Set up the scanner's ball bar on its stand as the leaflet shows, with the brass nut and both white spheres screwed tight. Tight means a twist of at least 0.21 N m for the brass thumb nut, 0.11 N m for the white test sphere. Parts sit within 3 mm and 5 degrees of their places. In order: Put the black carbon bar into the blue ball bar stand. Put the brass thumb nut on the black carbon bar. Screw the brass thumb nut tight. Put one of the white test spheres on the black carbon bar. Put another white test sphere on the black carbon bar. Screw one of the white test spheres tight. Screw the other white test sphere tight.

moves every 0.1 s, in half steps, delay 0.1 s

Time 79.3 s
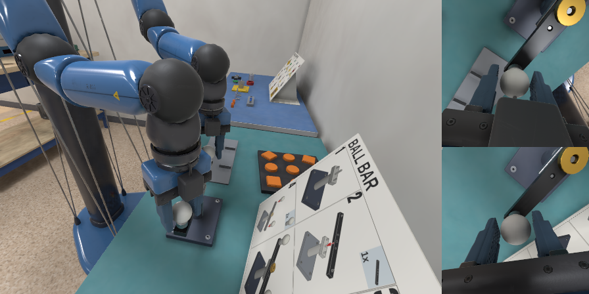C532 R485576311500600500561500579047e418520355 L494576360500600500412500452046e451507427

R500498500500382500500 L500498500500382500500
R500500500500384500500 L500498500500384500500
R500500500500384500500 L500500500500382500500
R498500501500382500500 L500500500500382500500
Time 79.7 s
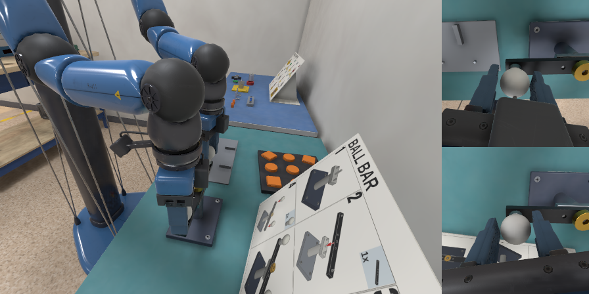C532 R485576311500600500476500597047e418520354 L494576360500600500483500401046e451506427

R498498501500382500500 L500498500498382501500
R498498501500384500500 L500498500498384501500
R500498500500382500500 L499500503500384500500
R500500500500382500500 L501500502500382500500
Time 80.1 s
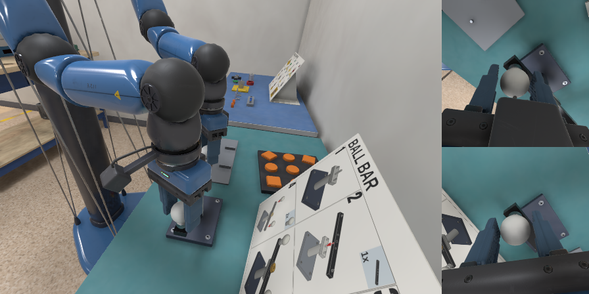C532 R485576311500600500409500541047e418520354 L494576360500600500566500425046e451507427

R500500500500382500500 L500500500500382500500
R500500500500382500500 L500498500500382500500
R500500500499384498500 L500498500500382500500
R501498502499392498492 L500500500500390500485
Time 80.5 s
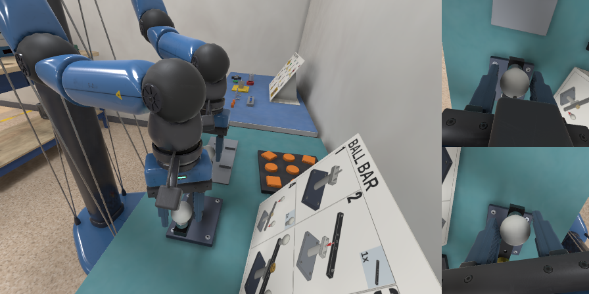C532 R485576311500600500411500455047e418520354 L494576360500600500600500506046e451506427

R499498503500432500500 L498500501500432500500
R498500501500476500492
hold
hold
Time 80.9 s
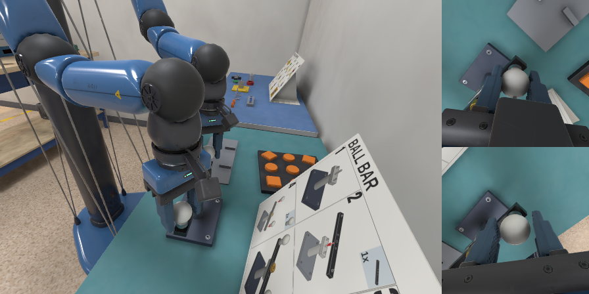C532 R485576311500600500429500430039e418521355 L494576360500600500594500535037e451506427

R500498500500500500493
L500498500500500500494
hold
hold
R500498500500500500494
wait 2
R500498500500550500500 L500500500500550500500
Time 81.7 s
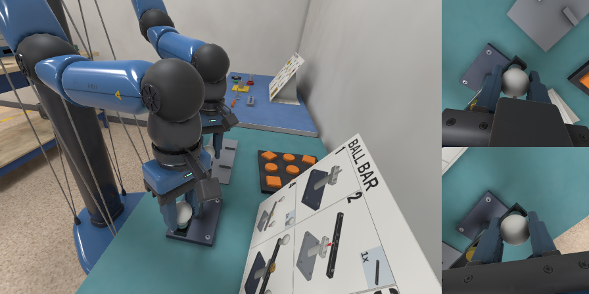C532 R485576311500600500429500430037e418521355 L494576360500600500594500535037e451506427

R500498500500600500500 L500500500500600500500
R500498500500616500500 L500500500500616500500
R500498500500618500500 L500500500500616500500
R500498500500618500500 L500500500500618500500
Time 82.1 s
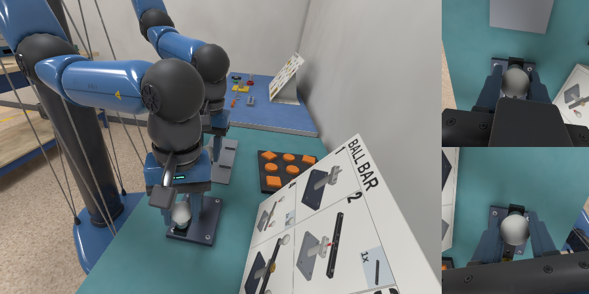C532 R485576311500600500400500505037e418520355 L494576360500600500589500455037e451506427

R500498500500618500500 L500500500500618500500
R500498500500618500500 L498500501500618500500
R500498500500618500500 L498500501500618500500
R500498500500616500500 L498500501500616500500
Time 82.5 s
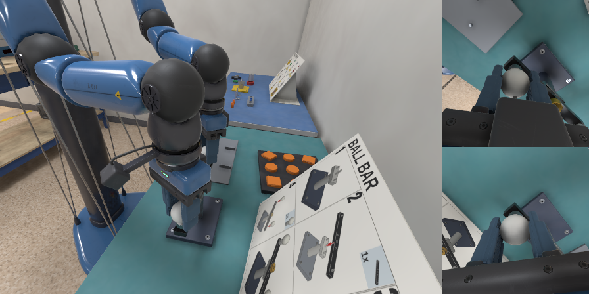C532 R485576311500600500442500581037e418521355 L494576360500600500520500402037e451506427

R500498500500616500500 L498500501500616500500
R500498500500618500500 L498500501500618500500
R500498500500618500500 L498500501500618500500
R500498500500618500500 L498500501500618500500
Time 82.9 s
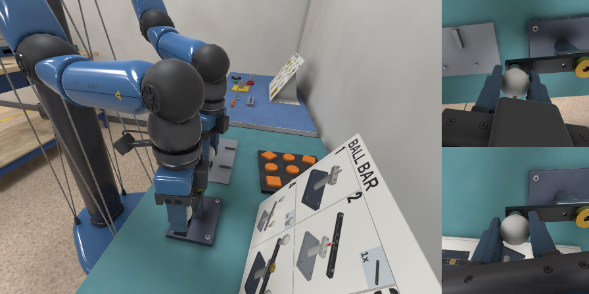C532 R485576311500600500527500596037e418521355 L494576360500600500436500423037e451506427

R500498500500618500500 L498500501500618500500
R500498500500618500500 L498500501500618500500
R500498500500618500500 L498500501500618500500
R500498500500618500500 L499500503500618500500
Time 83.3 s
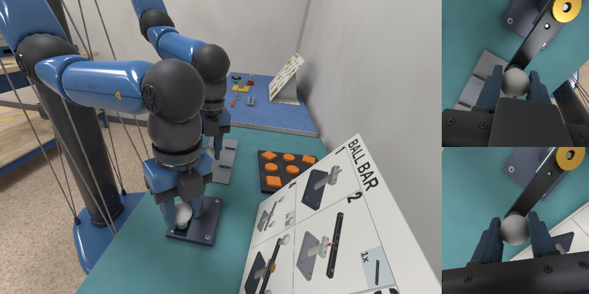C532 R485577311500600500592500539037e418520355 L494577360500600500400500502037e451506427

R500498500500618500500 L499500503500618500500
R500498500500618500500 L501500502502618499500
R500498500500616500500 L501500502502616499500
R500498500500616500500 L501500502500616500500
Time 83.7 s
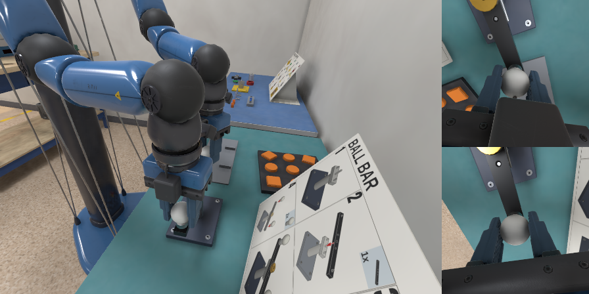C532 R485577311500600500588500452037e418520355 L494577360500600500439500579037e451506426

R500498500500618500500 L500500500500618500500
R500498500500618500500 L500500500500618500500
R500498500500618500500 L500500500500618500500
R500498500500618500500 L500500500500618500500
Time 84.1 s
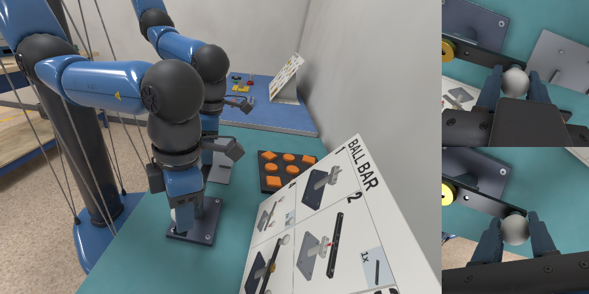C532 R485577311500600500517500401037e418521355 L494577360500600500524500597037e451506427

R500498500500610500510 L500500500500608500510
R500498500500568500500 L500500500500566500500
L500500500500524500500
hold
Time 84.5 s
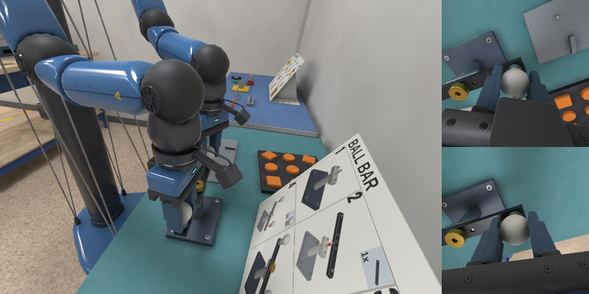C532 R485577311500600500465500406037e418521355 L494577360500600500570500572044e451506427

hold
L500498500
hold
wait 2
R498500501500450500500 L498500501500450500500
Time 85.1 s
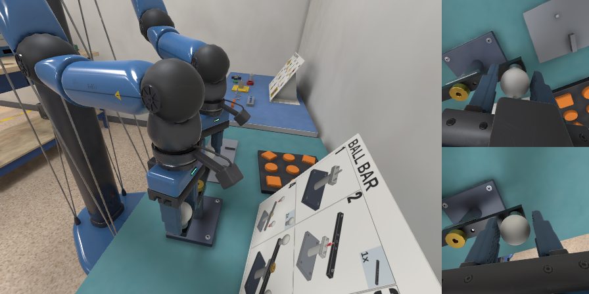C532 R485576311500600500466500406047e418520355 L494577360500600500570500572047e451506427

R498500501500400500500 L500500500500400500500
R500500500500386500500 L500498500500384500500
R500500500500384500500 L500498500500382500500
R500498500500382500500 L499500503500382500500
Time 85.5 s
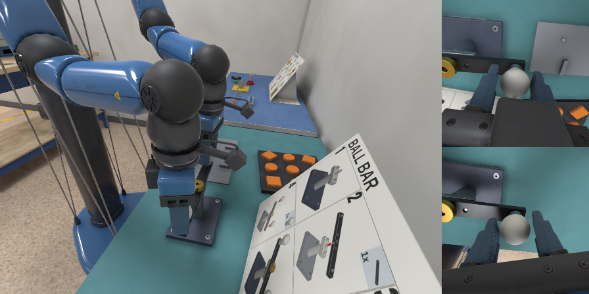C532 R485577311500600500534500406047e418521355 L494577360500600500506500600047e451506427

R500498500500382500500 L501500502500384500500
R500498500500382500500 L500498500500384500500
R501500502500382500500 L500498500500382500500
R501500502500382500500 L498498501500382500500
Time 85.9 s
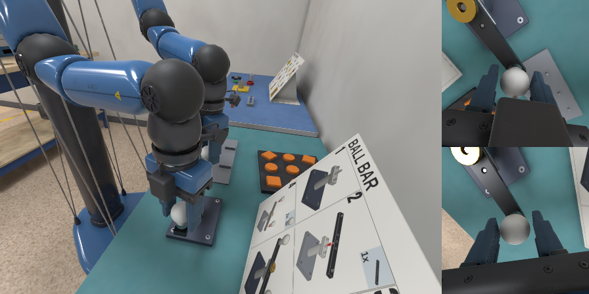C532 R485576311500600500595500469047e418520355 L494576360500600500426500567047e451506427

R498500501500382500500 L498500501500382500500
R498498501500384500500 L500500500500382500500
R500498500500384500500 L500500500500382500500
R500500500500382500500 L500498500500384500500
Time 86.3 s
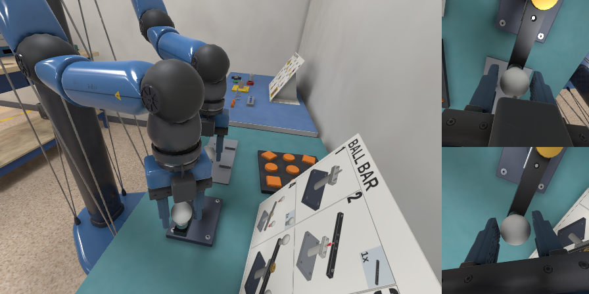C532 R485576311500600500584500555047e418521355 L494577360500600500401500484047e451506427

R500500500500382500500 L498498501500384500500
R498500501500382500500 L500500500500382500500
R498498501500382500500 L500500500500382500500
R500498500500384500500 L500498500498382501500
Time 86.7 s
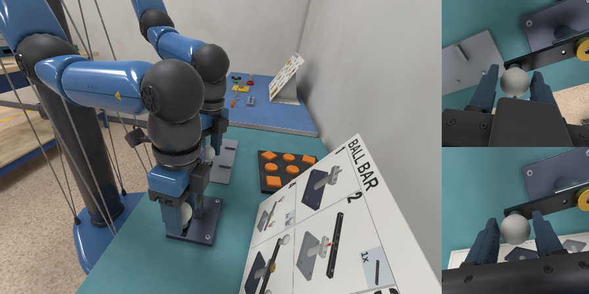C532 R485577311500600500509500600047e418521355 L494577360500600500451500413047e451506427

R500498500500384500500 L500498500498382501500
R500500500500382500500 L499500503500384500500
R500500500500382500500 L500500500500382500500
R500500500500382500500 L500500500500382500500
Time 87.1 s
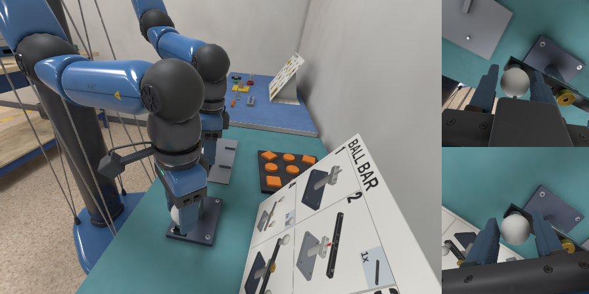C532 R485577311500600500428500569047e418520354 L494576360500600500538500407047e451507427

R498500501500382500500 L500498500500382500500
R498498501500382500500 L498500501500382500500
R500498500500382500500 L498500501500384500500
R501500502499384498500 L500500500500384500500
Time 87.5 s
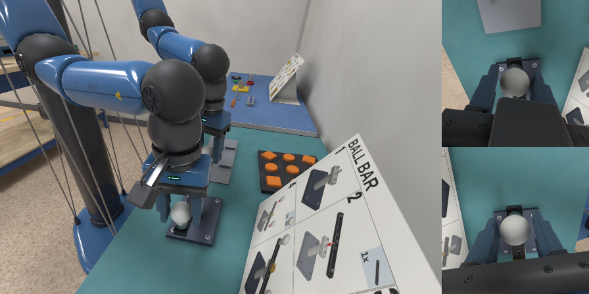C532 R485576311499600500401499486047e418520354 L494577360500600500596500472047e451507427

R501500502499392498492 L500498500500390500485
R500500500500432500500 L500498500500432500500
R499498498500476500492 L500500500500476500500
hold
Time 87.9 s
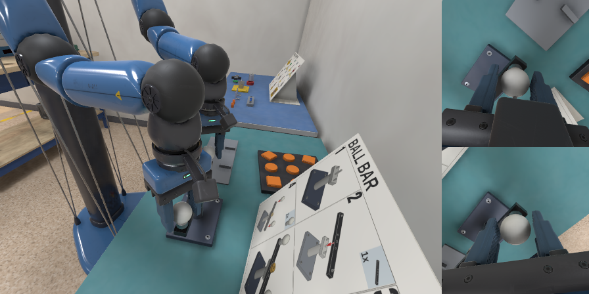C532 R485577311500600500428500430045e418520355 L494576360500600500594500535047e451506427

R498500501500500500493
hold
hold
L500498500499500498494
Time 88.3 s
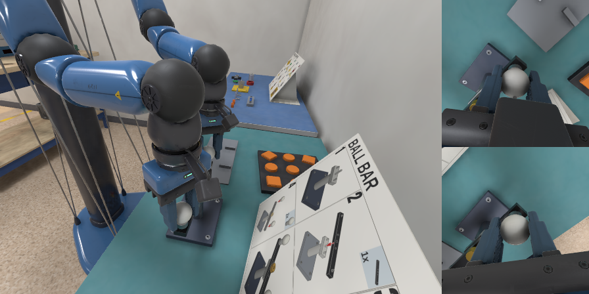C532 R485576311500600500429500430037e418521355 L494577360500600500594500535037e451506427

R498500501500500500494
hold
hold
R498500501500550500500 L500498500500550500500
R498500501500600500500 L500498500500600500500
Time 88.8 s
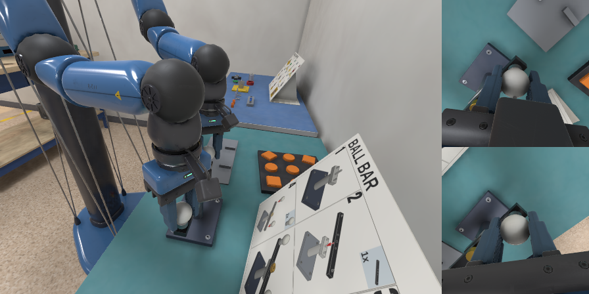C532 R485576311500600500425500434037e418521355 L494577360500600500595500530037e451506427

R498500501500616500500 L500498500500616500500
R498500501500618500500 L500498500500618500500
R498500501500618500500 L500498500500618500500
R498500501500618500500 L498498501500618500500
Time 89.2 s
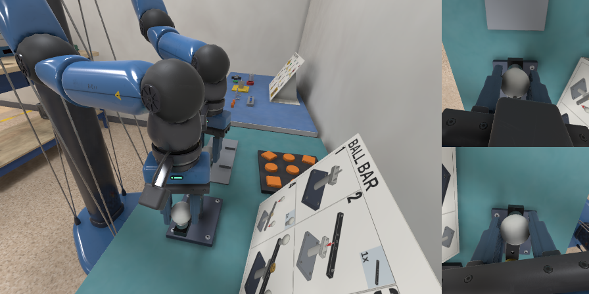C532 R485577311500600500401500516037e418521355 L494577360500600500584500445037e451506427

R498500501500618500500 L498498501500618500500
R498500501500618500500 L498498501500618500500
R500500500500618500500 L498498501500618500500
R500500500500618500500 L498498501500618500500
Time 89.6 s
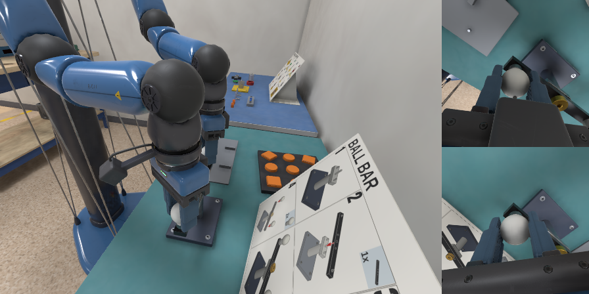C532 R485577311500600500451500587037e418521355 L494577360500600500509500400037e451506427

R500500500500616500500 L498498501500616500500
R500500500500616500500 L498498501500616500500
R500500500500618500500 L498498501500618500500
R500500500500618500500 L498498501500618500500
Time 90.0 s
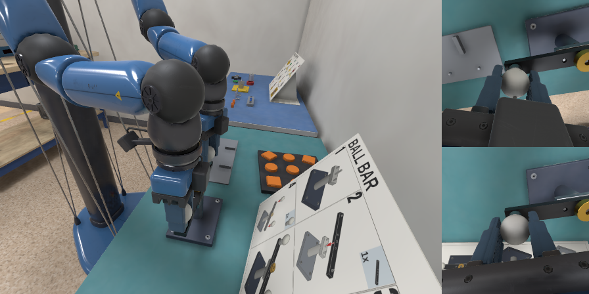C532 R485577311500600500537500593037e418520355 L494577360500600500428500430037e451506427

R500500500500618500500 L498498501500618500500
R500500500500618500500 L498498501500618500500
R500500500500618500500 L498498501500618500500
R500500500500618500500 L499498503500618500500
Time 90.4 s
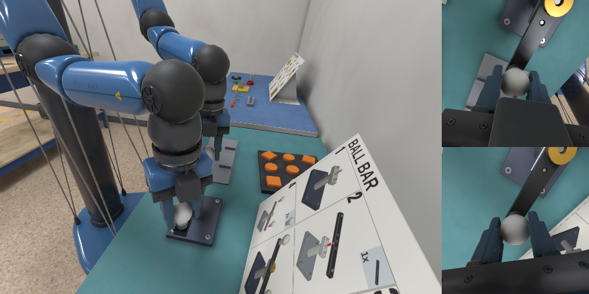C532 R485577311500600500596500528037e418520355 L494577360500600500401500513037e451506427

R500500500500618500500 L499498503500618500500
R500500500500618500500 L499498503500618500500
R500500500500616500500 L499498503500616500500
R498500501500616500500 L500498500502616499500
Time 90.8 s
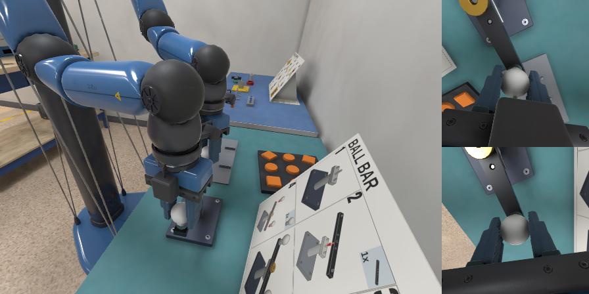C532 R485577311500600500582500442037e418521355 L494577360500600500449500586037e451506427

R498500501498618501500 L500498500502618499500
R498500501500618500500 L501498502500618500500
R498500501500618500500 L501498502500618500500
R498500501500610500510 L501498502500610500510
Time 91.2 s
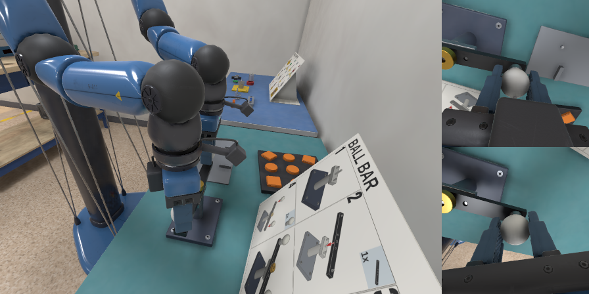C532 R485577311500600500506500400037e418521355 L494577360500600500535500594037e451506427

R498500501500568500500 L500498500500568500500
hold
hold
L499498503500500500500
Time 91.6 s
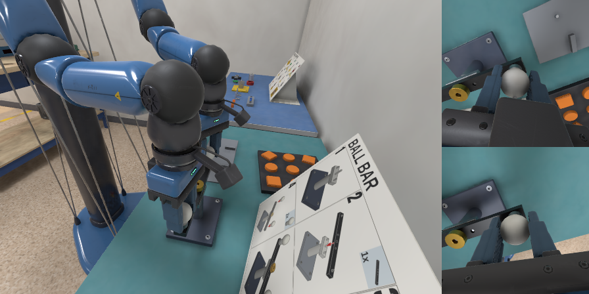C532 R485577311500600500465500406046e418521355 L494577360500600500570500572047e451506427

R500498500500500500500
hold
L500500500
hold
hold
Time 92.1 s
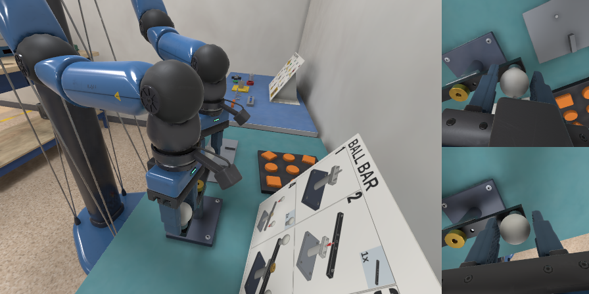C532 R485577311500600500465500406047e418521355 L494577360500600500570500572047e451506427

hold
R500498500500450500500 L498500501500450500500
R500498500500400500500 L498500501500400500500
R500500500500384500500 L500500500500384500500
R500500500500384500500 L500500500500384500500
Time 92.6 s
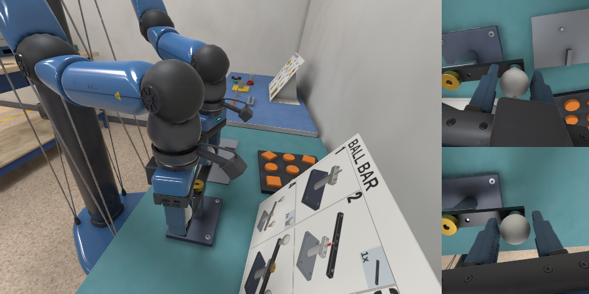C532 R485577311500600500513500401047e418521355 L494577360500600500528500596047e451506427

R500500500500382500500 L500498500500382500500
R500498500500382500500 L500498500500382500500
R498498501500382500500 L500498500500382500500
R498500501500382500500 L500500500500382500500
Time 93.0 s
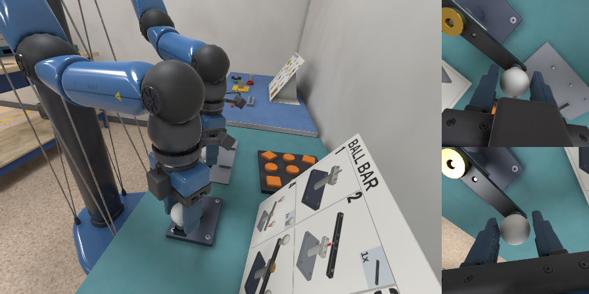C532 R485577311500600500586500448047e418521355 L494577360500600500443500582047e451506427

R500500500500382500500 L500500500500382500500
R500498500500384500500 L498500501500384500500
R501498502500384500500 L500498500500384500500
R501500502500382500500 L500498500500382500500
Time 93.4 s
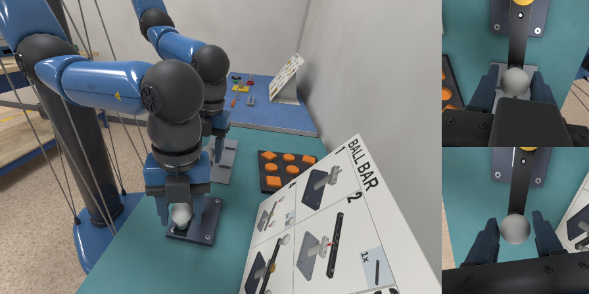C532 R485577311500600500594500535047e418521355 L494577360500600500400500506047e451506427

R500500500500382500500 L500498500500382500500
R498500501500382500500 L498500501500382500500
R498498501500382500500 L498500501500382500500
R500498500500384500500 L500500500500384500500
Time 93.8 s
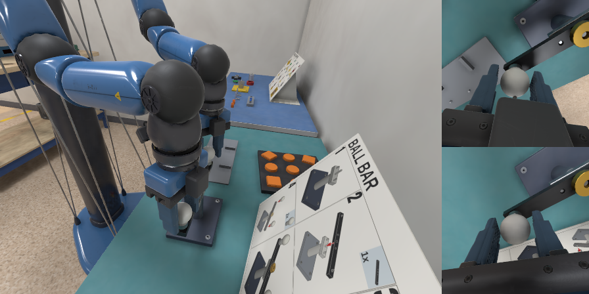C532 R485577311500600500531500595047e418521355 L494577360500600500433500426047e451506427

R500500500500384500500 L500500500498384501500
R500500500500382500500 L500498500498382501500
R500498500500382500500 L500498500500382500500
R500498500500382500500 L500500500500382500500
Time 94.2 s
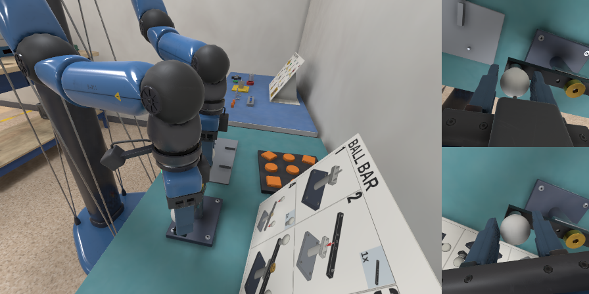C532 R485577311500600500445500584047e418520354 L494577360500600499516499401047e451506427

R500500500500382500500 L498500501500382500500
R500500500500382500500 L498500501500382500500
R498500501500382500500 L500500500500382500500
R498500501500384500500 L500500500500384500500
